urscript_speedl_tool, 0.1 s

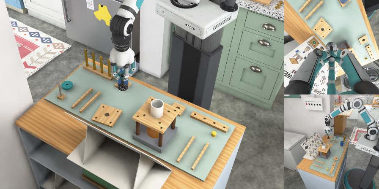R -66 1037 1138, 0 100 0, 84 0 -54, 11, tips 0 -13 146, 12 -4 146, 8 11 147, -8 12 146, -13 -4 147. Base. Camera 1333, 1 71 70, 100 -2 0

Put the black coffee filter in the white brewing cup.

speedl(in_tool([0.000, 0.149, -0.057, 0.00, 0.00, 0.00]), a=5)
rq_move(255)
set_thumb([0.000, 0.000, 0.000])
set_index([0.000, 0.000, 0.000])
set_middle([0.000, 0.000, 0.000])
set_ring([0.000, 0.000, 0.000])
set_little([0.000, 0.000, 0.000])
set_base([0.000, 0.000, 0.00])
